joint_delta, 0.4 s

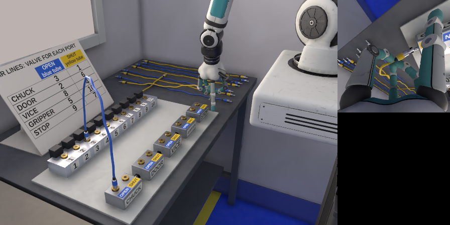R joints 34 42 118 -41 15 -1, 431 -304 931, 2 -22 -97, 99 11 0, 2, tips 0 -11 133, 100 -33 140, 5 5 133, -6 6 132, -89 -29 145. Torso joints 840. Base. Camera 56 757 1442, 42 -77 -47, -88 -47 -1

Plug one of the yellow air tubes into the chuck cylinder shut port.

R490500502469511597498t500509492i500500500m493493492r507493493l499499500 B500500500
